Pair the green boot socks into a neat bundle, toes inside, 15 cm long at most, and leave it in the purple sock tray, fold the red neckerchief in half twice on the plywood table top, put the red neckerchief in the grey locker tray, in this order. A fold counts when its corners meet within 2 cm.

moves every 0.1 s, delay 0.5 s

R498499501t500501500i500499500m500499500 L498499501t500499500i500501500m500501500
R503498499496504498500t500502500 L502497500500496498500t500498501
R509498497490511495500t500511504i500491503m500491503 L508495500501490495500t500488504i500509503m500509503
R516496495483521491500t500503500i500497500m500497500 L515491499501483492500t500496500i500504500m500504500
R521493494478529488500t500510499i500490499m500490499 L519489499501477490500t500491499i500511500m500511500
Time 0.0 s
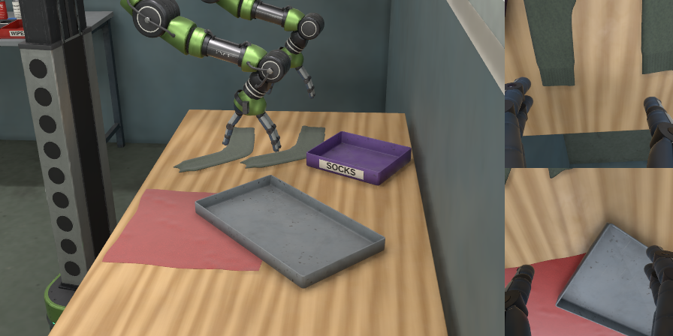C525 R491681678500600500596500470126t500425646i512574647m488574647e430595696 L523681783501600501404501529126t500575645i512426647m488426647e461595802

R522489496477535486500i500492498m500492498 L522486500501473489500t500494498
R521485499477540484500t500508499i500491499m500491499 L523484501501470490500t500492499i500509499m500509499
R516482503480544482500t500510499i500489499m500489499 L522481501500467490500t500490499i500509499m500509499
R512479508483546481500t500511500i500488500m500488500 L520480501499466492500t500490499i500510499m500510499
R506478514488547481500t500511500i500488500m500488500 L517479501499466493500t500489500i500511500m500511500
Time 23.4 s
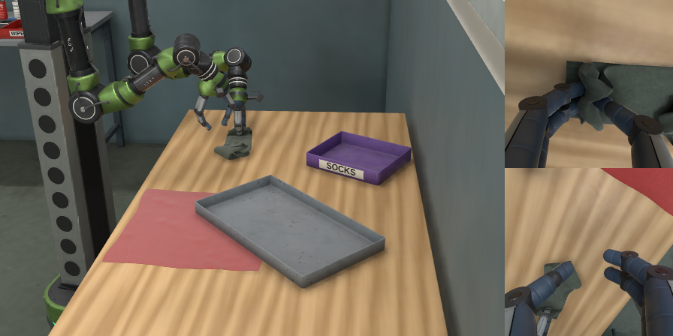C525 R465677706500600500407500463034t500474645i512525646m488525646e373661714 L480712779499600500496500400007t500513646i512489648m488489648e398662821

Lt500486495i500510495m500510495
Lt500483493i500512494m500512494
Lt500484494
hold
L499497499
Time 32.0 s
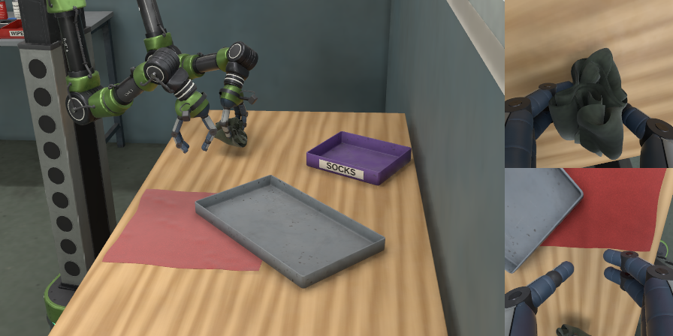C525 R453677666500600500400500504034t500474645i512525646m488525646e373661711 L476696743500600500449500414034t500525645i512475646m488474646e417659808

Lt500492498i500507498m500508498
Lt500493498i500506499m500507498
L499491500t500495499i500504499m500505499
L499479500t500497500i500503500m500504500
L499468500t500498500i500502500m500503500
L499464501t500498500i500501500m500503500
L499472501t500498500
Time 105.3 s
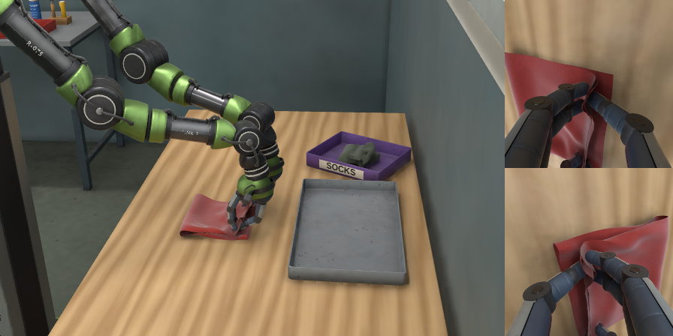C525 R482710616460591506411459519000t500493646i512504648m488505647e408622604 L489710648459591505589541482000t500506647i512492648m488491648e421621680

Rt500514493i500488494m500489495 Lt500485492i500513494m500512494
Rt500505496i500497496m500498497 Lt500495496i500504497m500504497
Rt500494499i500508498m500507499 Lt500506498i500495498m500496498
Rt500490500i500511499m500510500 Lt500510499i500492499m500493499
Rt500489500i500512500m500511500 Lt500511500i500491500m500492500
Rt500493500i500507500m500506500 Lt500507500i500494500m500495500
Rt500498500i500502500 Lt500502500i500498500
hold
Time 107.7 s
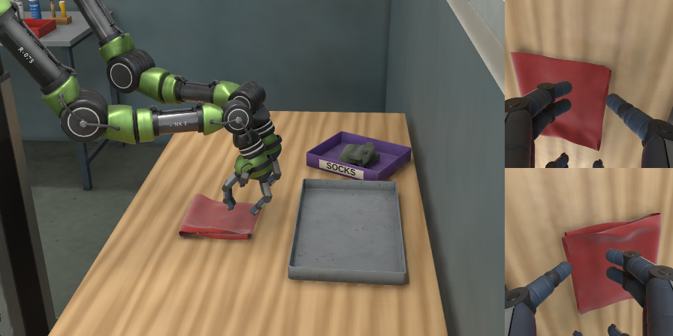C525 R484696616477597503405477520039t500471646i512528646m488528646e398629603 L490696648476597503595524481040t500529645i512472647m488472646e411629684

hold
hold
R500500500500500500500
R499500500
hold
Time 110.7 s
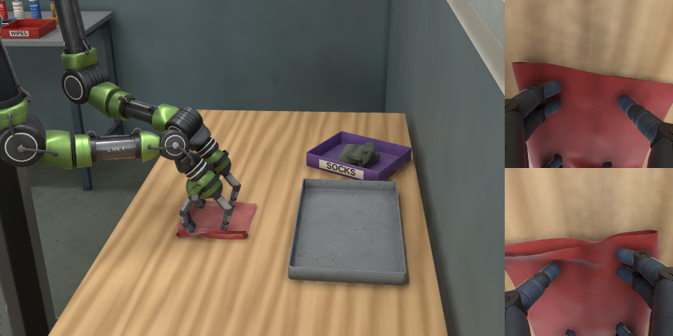C525 R461713619501600500401500513064t500458645i512539646m488539646e363641598 L464713652500600499599500487065t500542645i512461646m488461646e376641699

R449504506i500506501 L450502508m500495501
R449504506m500505501 L449503508
R450504507i500506501m500506501 L449503509m500495501
R452504506m500506500 L453503509i500497500
R456503505i500506500 L458503509
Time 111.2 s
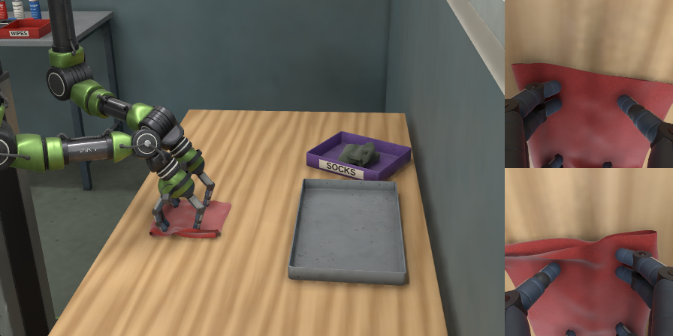C525 R440713622501600501401500513064t500458645i512539646m488539647e345641591 L444713654500600499599500487065t500542645i512460647m488461646e361641709

R463503504 L466503507
R471502503 L472501505500500499500
R479493503499500496500 L480493504500500495500
R483484502498500491500t500494500i500509500m500507500 L484484503499500490500t500504500i500493500m500491500
R480475503497500485500t500492500i500511500m500509500 L481476503498500485500t500506500i500493500m500488500
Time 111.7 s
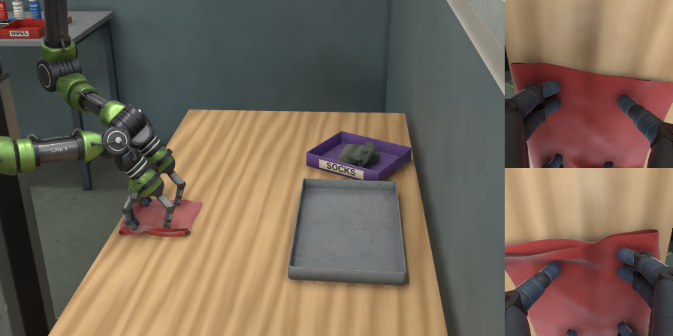C525 R423713624500600501401500513066t500458645i512540647m488541647e334639584 L426713657499600499599500487066t500542645i512459647m488460647e353639719

R473472504497500480500t500495500i500503500m500503500 L475472504497500480500t500505500i500497500m500496499
R468478505496500478500t500490500i500506500m500507500 L469478505497500478500t500511500i500492500m500493499
R467487505497500476500t500491500i500505500m500506500 L468487504496500476500t500510500i500492500m500494500
R471504504497500476500m500506500 L471504503496500477500
R477519503497500478500 L476519502496500478500
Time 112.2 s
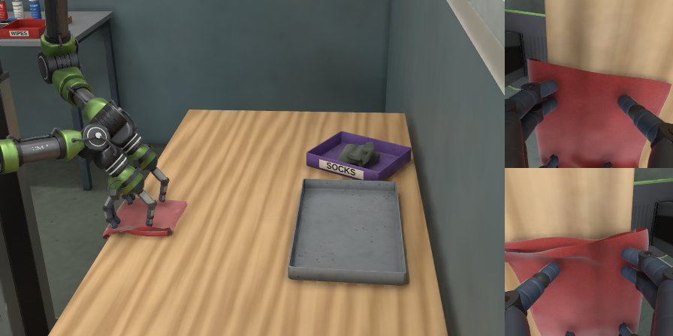C525 R412709625508600499401508513078t500454646i512550647m488548647e327636572 L416709658508600498599492488076t500545645i512453647m488452647e350636732

R486530502498500484500 L486531501497500484500
R495535501 L495536500
R504532499 L506532498
R512525497 L513525498
R519513497 L519513497
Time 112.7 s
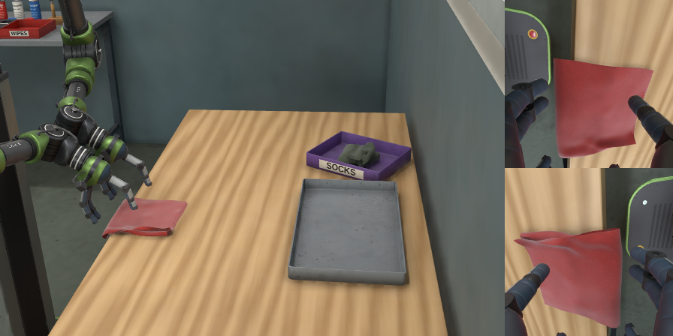C525 R401705626537593495408538512095t500444646i512556647m488555647e336632555 L405705660537593495592463488095t500556645i512445647m488444647e364632745

R522503497t500504500i500496500m500496500 L521504497t500496500i500504500m500503500
R517494498t500505500i500495500m500495500 L516495497t500495500i500505500m500509500
R508489501t500508500i500491500m500492500 L507489499t500491500i500508500m500508500
R499486501t500512500i500488500m500488500 L498486501t500488500i500512500m500511500
R493485501t500512500i500488500m500488500 L492484502t500488500i500512500m500511500
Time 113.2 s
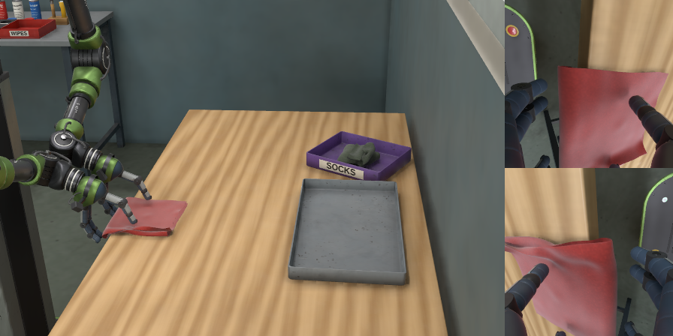C525 R401717626547588494413547512095t500443646i512556647m488556647e345634558 L406717659547588493587453489096t500557645i512444647m488444647e372635739

R490485501t500512500i500488500m500488500 L490485503t500488500i500512500m500511500
R489487501t500512500i500488500m500488500 L490486502t500488500i500512500m500511500
R491490502t500512500i500488500m500488500 L492489501t500488500i500512500m500512500
R493493502t500512500i500488500m500488500 L494492501t500488500i500512500m500512500
R495496501t500512500i500488500m500488500 L494495501t500488500i500512500m500513500
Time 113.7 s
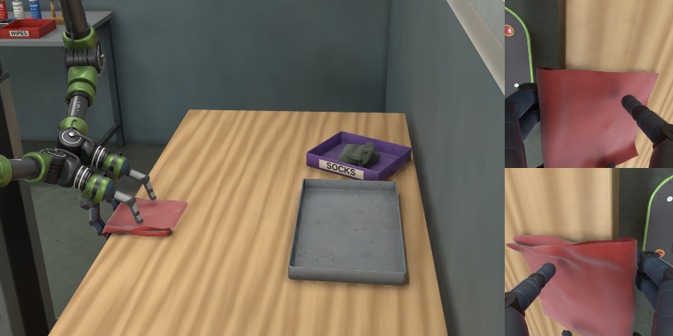C525 R406714626547588494413547512074t500454646i512545647m488546647e340634560 L410714659546588493588453489074t500546645i512455647m488454647e367634740

R495498501t500506500i500495500m500495500 L494498501t500495500i500505500m500506500
R494500501t500506500i500495500m500495500 L494500501t500495500i500505500m500506500
R493501500t500506500i500495500m500495500 L494502501t500495500i500505500m500506500
R494502500i500495500m500495500 Lt500495500i500505500m500506500
Rt500506500i500495500m500494500 L497501501t500495500i500506500m500506500
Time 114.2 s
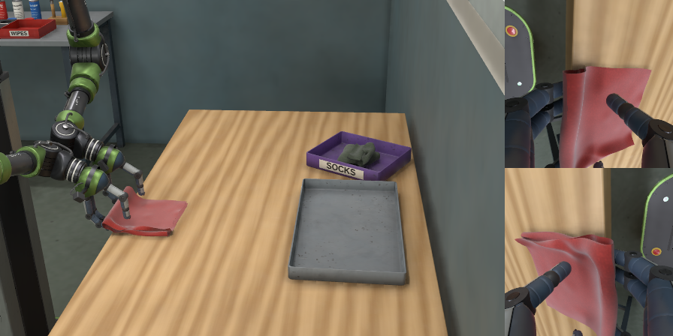C525 R402709626547588494413547512035t500474646i512526647m488526647e343633556 L406709659547588493588453489035t500526646i512474647m488473647e371633743

Rt500506500i500495500m500494500 Lt500495500i500506500m500506500
Rt500506500i500495500m500494500 Lt500495500i500506500m500506500
Rt500506500i500495500m500494500 Lt500495500i500506500m500506500
Rt500506500i500495500m500494500 Lt500495500i500506500m500507500
Rt500506500i500495500m500494500 Lt500495500i500506500m500507499
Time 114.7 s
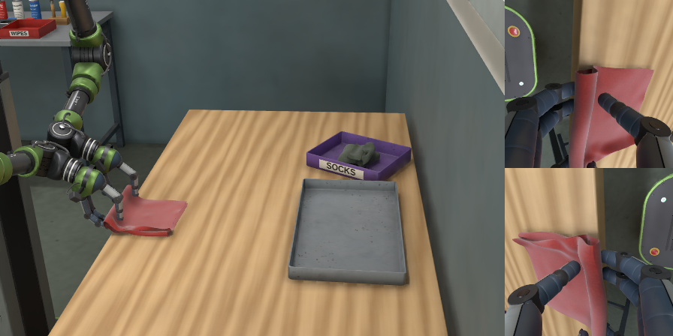C525 R400710626547588494413547512020t500482646i512519647m488520647e345633555 L405710660547588493588453489021t500519646i512481647m488481647e372633742

Rt500506500i500494500m500494500 Lt500495500i500506500m500507499
Rt500506500i500494500m500494500 Lt500494499i500507499m500507499
Rt500507499i500493499m500493499 L500500500t500498499i500508499m500507499
R501500500t500502499i500492499m500491499 L501501500i500509499m500508499
Rt500505498i500496498m500495498 Lt500491497i500507497m500507497
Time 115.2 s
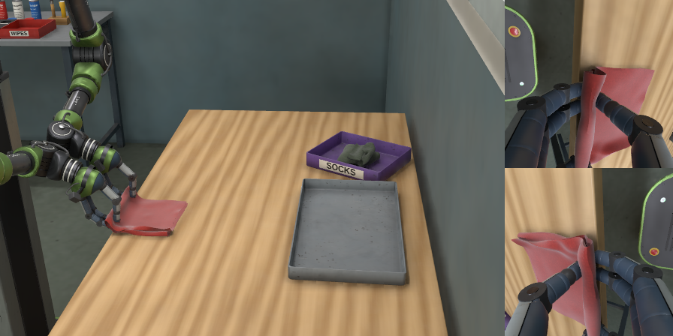C525 R400710626547588494413547512002t500492646i512512647m488511647e345633555 L404710660547588493588453489005t500512646i512489647m488490648e373633742

Rt500511495i500492496m500491496 Lt500485494i500510495m500510495
Rt500517493i500489495m500488494 Lt500481492i500513493m500513493
Rt500519491i500486494m500485493
hold
hold
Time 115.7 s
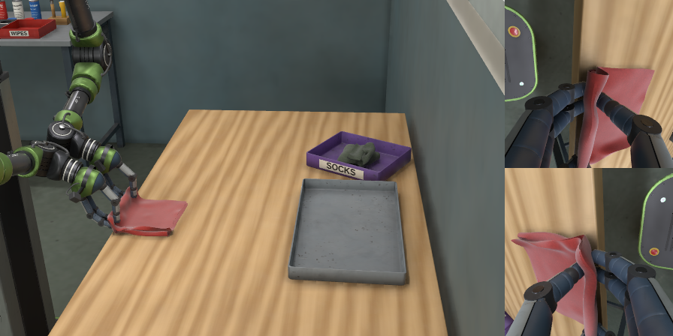C525 R400710626547588494413547512000t500491648i512509649m488508649e345633556 L405710660547588493588453489004t500514647i512492649m488493649e372633742

R502489499500500503500 L502489501500500503500
R505477498501500507500 L504477501501500507500
R509461498502500511500 L507461500502500511500
R512451498502500514500 L510451499502500514500
R517446497503500515500 L516446499502500516500
R521444496503500516500 L523445498502500517500
R526446494503500516500 L529446496502500517500
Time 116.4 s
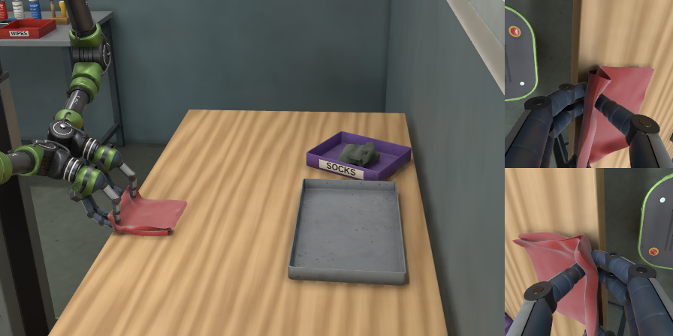C525 R401707626544590494411544512000t500493647i512510648m488509649e342633555 L405707660544590494589456489000t500510646i512493647m488494647e371633744

R530447493503500516500 L534446495502501517500
R534449493503500516500 L535448494503501516500
R537450494502499516500 L536449494503501516500
R538450495502499513500 L537450494502500513500
R537452495501499510500 L537452495501500509500
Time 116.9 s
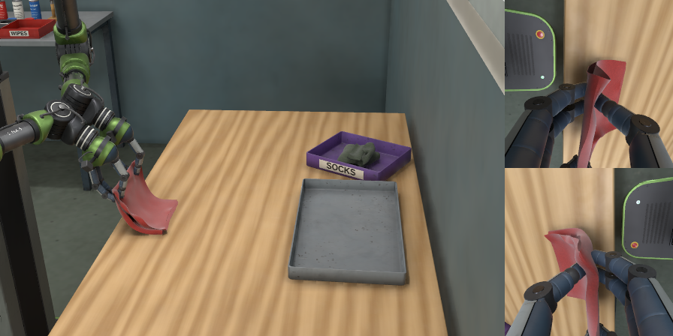C525 R407689626525597497404525514000t500493647i512510648m488509649e330631557 L410689659525597496596475488000t500510646i512493647m488494647e358631746

R531457495 L533457496501500505500
R525465496 L525464498
R514477497 L515476499
R506488498
hold
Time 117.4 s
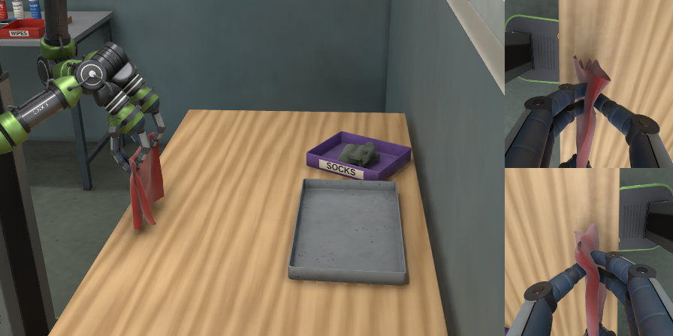C525 R420668624504600500401503514000t500493647i512510648m488510649e331638579 L424668657502600498599498488000t500510646i512493647m488494647e351638724

R499499500
hold
hold
hold
hold
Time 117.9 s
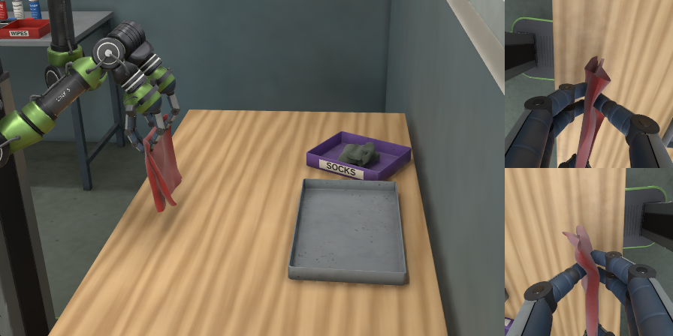C525 R429657623500600500401500513000t500493647i512510648m488510649e343641590 L433657656499600499599501488000t500510646i512493647m488494647e360641711

hold
hold
B504499500
B515498500
B528497501
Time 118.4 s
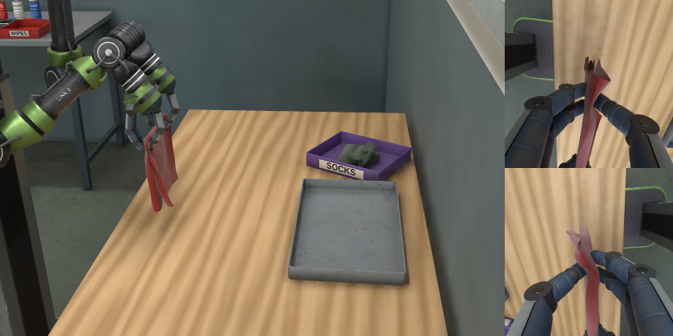C525 R429657623500600500401500513000t500493647i512510648m488510649e344641590 L433657656499600499599501488000t500510646i512493647m488494647e361641710

L504502499 B540495501
B549494501
B554493501
B555493502
B553493502
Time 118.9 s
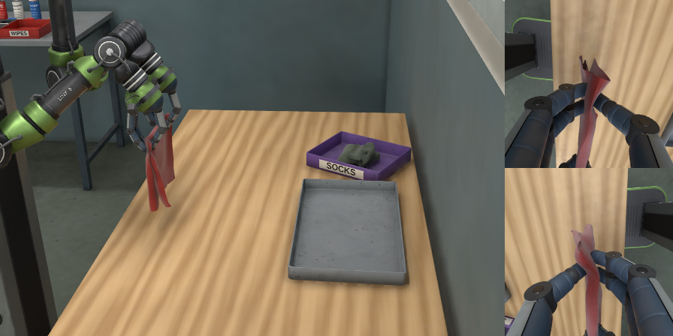C525 R431656622501600500401501513000t500493647i512510648m488510649e346641589 L435656655500600499599500488000t500510646i512493647m488494647e363641710

B547494501
B537496501
B525497501
B512499500
hold
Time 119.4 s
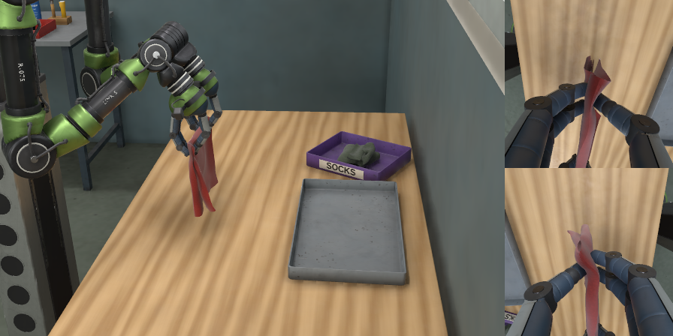C525 R462657614500600500401500513000t500493647i512510648m488510649e376641581 L466657648499600499599501488000t500510646i512493647m488494647e392641702

hold
hold
hold
hold
hold
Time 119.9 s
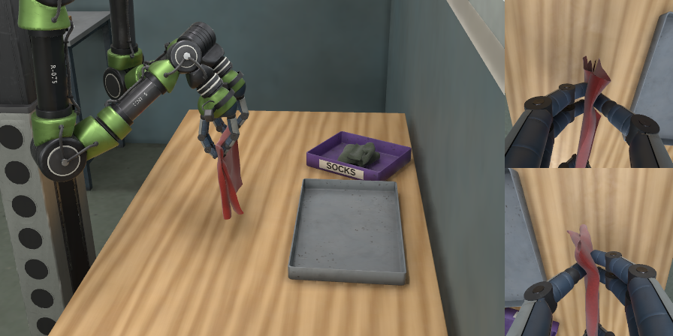C525 R473657612500600500401500513000t500493647i512510648m488510649e387641578 L477657645499600499599501488000t500510646i512493647m488494647e403641699

hold
hold
hold
R498499500
L500500500
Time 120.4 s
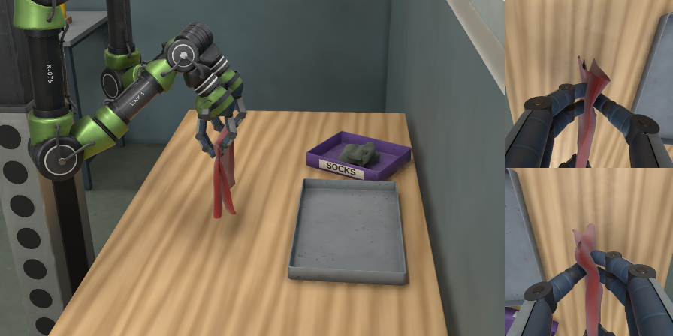C525 R472657612500600500401500513000t500493647i512510648m488510649e387641578 L476657645499600499599501488000t500510646i512493647m488494647e403641699

R500500500 L500500500
hold
hold
hold
hold
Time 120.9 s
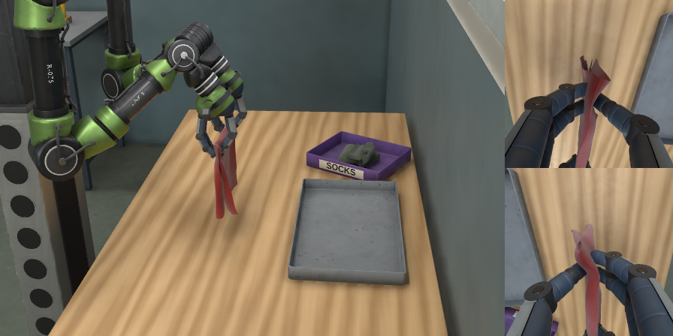C525 R472656612500600500401500513000t500493647i512510648m488510649e388641578 L476657645499600499599501488000t500510646i512493647m488494647e403641699

hold
hold
hold
hold
hold
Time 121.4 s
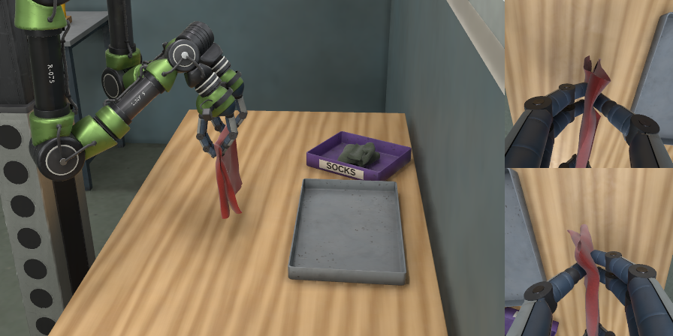C525 R472656612500600500401500513000t500493647i512510648m488510649e388641578 L476657645499600499599501488000t500510646i512493647m488494647e404641699

hold
hold
hold
hold
hold
